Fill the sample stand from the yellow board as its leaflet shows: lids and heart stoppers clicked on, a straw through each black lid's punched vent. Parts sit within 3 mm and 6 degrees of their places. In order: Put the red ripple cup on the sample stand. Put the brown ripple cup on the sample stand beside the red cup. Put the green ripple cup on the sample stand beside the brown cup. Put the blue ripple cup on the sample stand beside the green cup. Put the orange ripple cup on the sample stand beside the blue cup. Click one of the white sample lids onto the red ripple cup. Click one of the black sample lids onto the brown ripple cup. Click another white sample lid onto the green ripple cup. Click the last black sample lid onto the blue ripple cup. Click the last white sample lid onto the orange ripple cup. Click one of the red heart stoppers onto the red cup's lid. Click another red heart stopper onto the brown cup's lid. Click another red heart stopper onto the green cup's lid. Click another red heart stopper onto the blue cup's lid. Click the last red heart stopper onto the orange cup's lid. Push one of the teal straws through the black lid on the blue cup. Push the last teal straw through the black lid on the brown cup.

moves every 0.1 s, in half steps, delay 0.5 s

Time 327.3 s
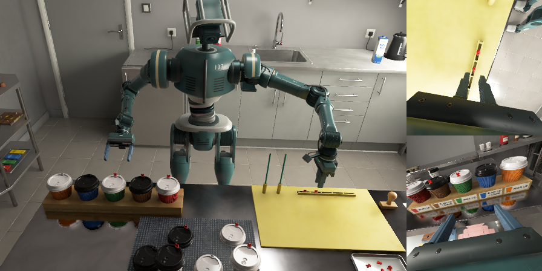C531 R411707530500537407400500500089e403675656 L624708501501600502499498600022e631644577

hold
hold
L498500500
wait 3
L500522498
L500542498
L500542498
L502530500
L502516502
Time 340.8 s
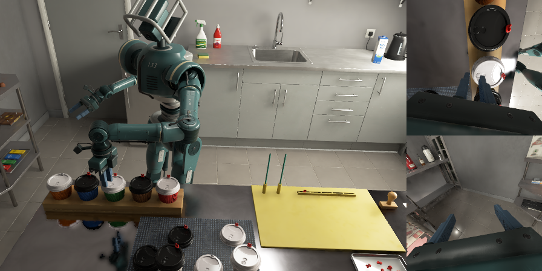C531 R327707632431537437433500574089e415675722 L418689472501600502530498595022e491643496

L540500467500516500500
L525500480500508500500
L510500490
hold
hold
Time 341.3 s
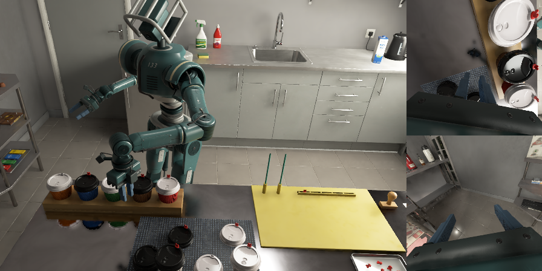C531 R327707632431537437433500574089e415675722 L439689455501600502553498584022e503640497

hold
L500500500500502500500 B500500501
B499502506
L500500500500500500500 B497506516
B495510528
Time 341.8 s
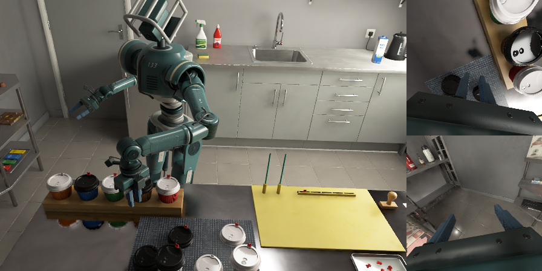C531 R327707632431537437433500574089e415675722 L445689450502600502560498580022e505640498

B493513539
B492516548
B490519557
B489521564
B487523570
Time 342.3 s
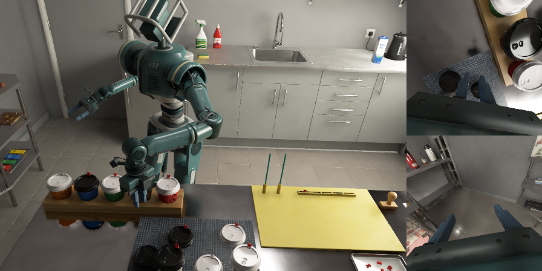C531 R328708627433537435430500572089e414675721 L452689449502600502558498582022e509640498

L501500502 B486524574
B486525576
B486525577
B487524576
B487523572
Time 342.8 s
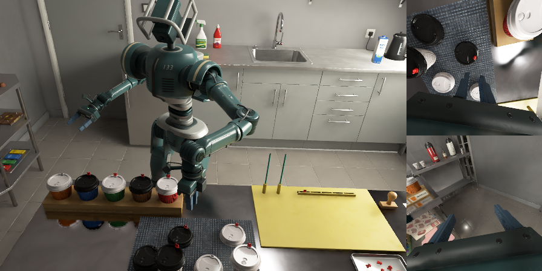C531 R342708596448537423417500556089e406675707 L500689448501600502539498592022e543640507

B488522567
B489520561
B491518554
B492515544
B494511534
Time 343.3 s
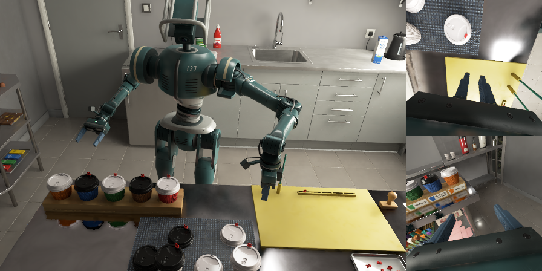C531 R370707559473537411404500529089e400675684 L564689463500600502511498599022e588640532

B496507523
B499504512
hold
hold
hold
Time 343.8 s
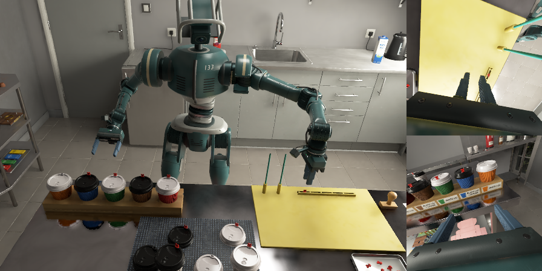C531 R396707539491537407400499509089e399675666 L606689485500600502491498600022e616640559

hold
hold
hold
hold
L502502523500506500500
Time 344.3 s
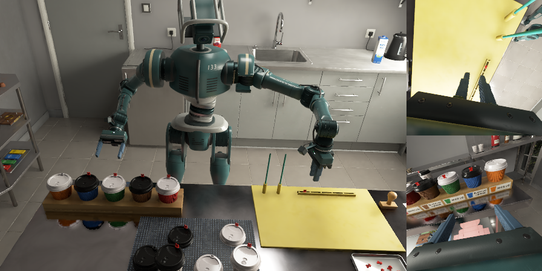C531 R400708536494537407400500506089e400675662 L611689489500600502487498599022e621640565

L507510546500512500500
L507530554500514500500
L506550548500514500500
L503566529
L500570512
L500554502500502500500
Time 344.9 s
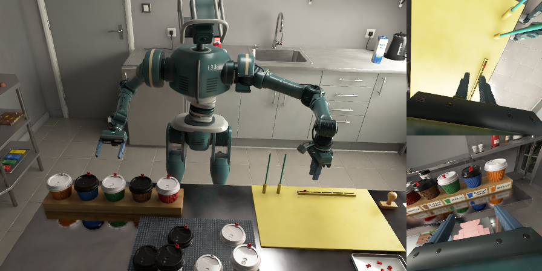C531 R400708536495537407400500506089e400675662 L611690492500600502490498600022e622640567

L500532500
L500514500500500500500
hold
hold
hold
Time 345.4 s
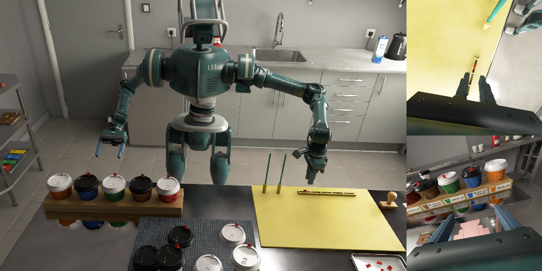C531 R400707536495537407400500506089e400675662 L612705501500600503498497600022e626641576

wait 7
L498522500
L496542499
L496542499
L500530500
L500516500
hold
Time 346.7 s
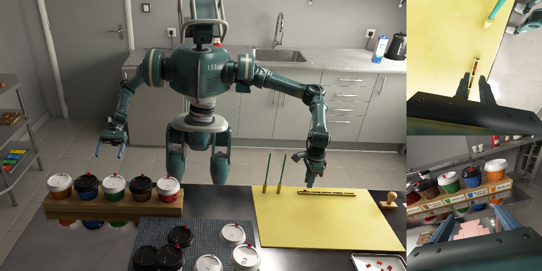C531 R400707536495537407400500506089e400675662 L612707501501600502499498600022e626642575

hold
L500500500500500500478
hold
hold
hold
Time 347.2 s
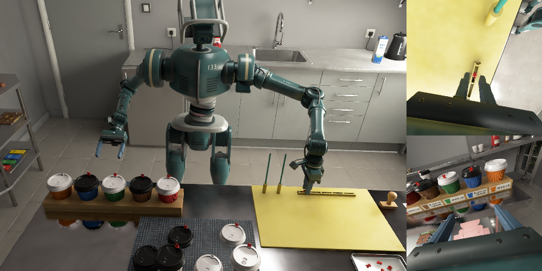C531 R400707536495537407400500506089e400675662 L612716501501600503499497600022e625645574

hold
hold
hold
hold
L500480500
L498456500
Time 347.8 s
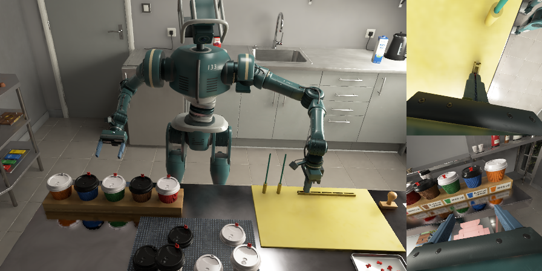C531 R400707536495537407400500506089e400675662 L612716501501600503499497600001e625645574

L490432498500498500500
L483418495500494500500
L467414489500488500500
L452422482500484500500
L435440475500478500500
L422458469500474500500
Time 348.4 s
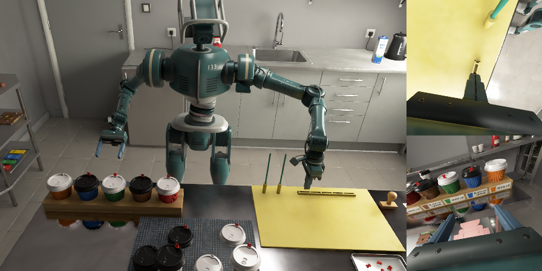C531 R400707536495537407400500506089e400675662 L611710501501600502499498600001e625643575

L414474468502472500500
L414486468502472500500e463502443
L424496471500474500500e465502452
L439500478500478500500
L458502485500486500500
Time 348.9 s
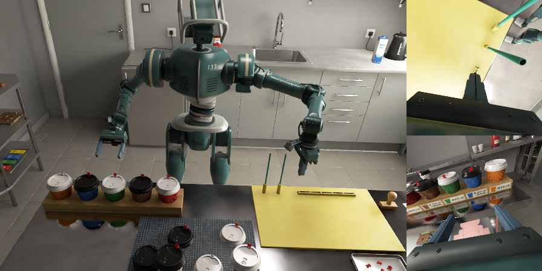C531 R400707536495537407400500506089e400675662 L599690496500600502483498599001e624640570

L473500490498492500500
hold
L496500499500498502500
hold
hold
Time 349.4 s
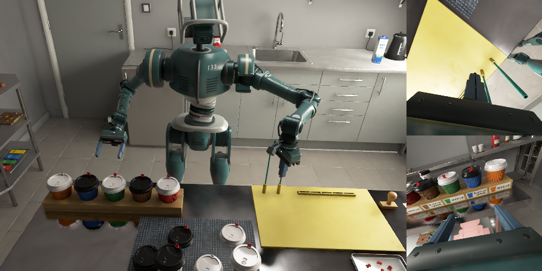C531 R400707536495537407400500506089e400675662 L579687488500600503461497592001e615642557

B501499497
B502496490
B504492479
B506488468
B508484458
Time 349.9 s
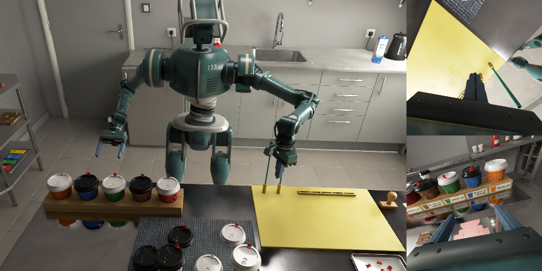C531 R400707536495537407400500506089e400675662 L577687487499600502458498591001e613642555

B510480450
B511477442
B512474434
B512472429
B513471425
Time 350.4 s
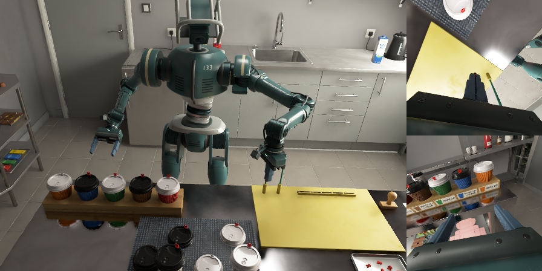C531 R390707542487537408401500513089e399675667 L562687480499600502465498594001e605642547

B514470423
B514469422
B513470423
B513471425
B513472429
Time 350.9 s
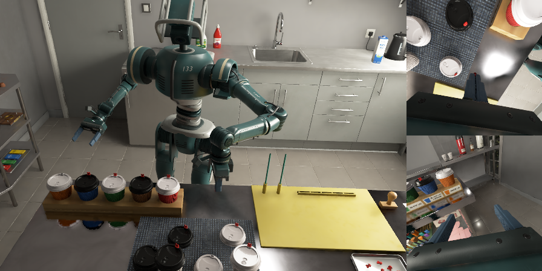C531 R359707567466537414407500537089e398675684 L511687465500600503489497599001e571642520

B512474435
B510478442
B509481450
B508484458
B506488468
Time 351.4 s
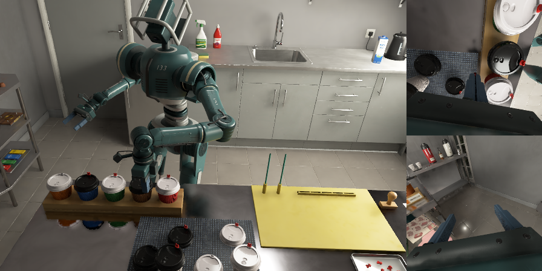C531 R331707605442537427422500562089e403675707 L447687463501600502518497598001e521642499

B504492479
B502496491
hold
hold
hold
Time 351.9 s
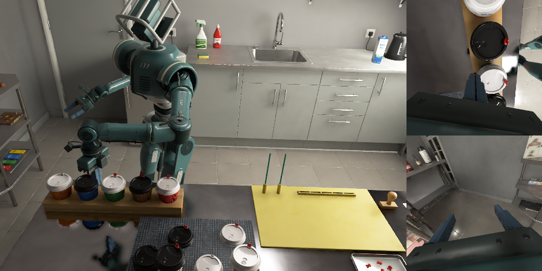C531 R319708635429537440435500576089e410675721 L406687473501600502537498593001e481642493

L500500500
hold
hold
L483494511500494500500
L460486524500486500500
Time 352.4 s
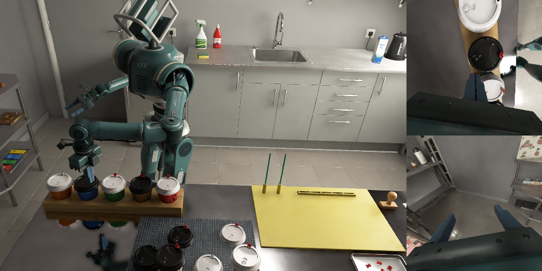C531 R318707639427537442437500578089e412675724 L401687475501600502539498592001e474642493

L435478534500478500500
L420474541500472500500
L414472546500468500500
L415474548500468500500
L424478543499472498500
L438486534500478500500
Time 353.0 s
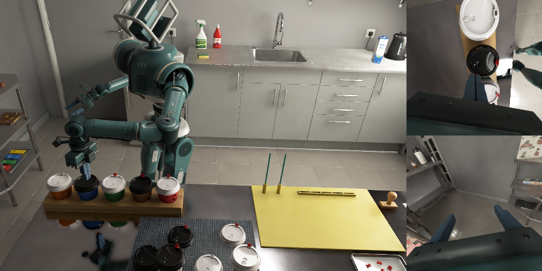C531 R318707639427537442438500578089e412675724 L395685478501600502533497594001e471642493

L458510524500484500500
L476532514498490501500
L489536506
L497526503
L501514502
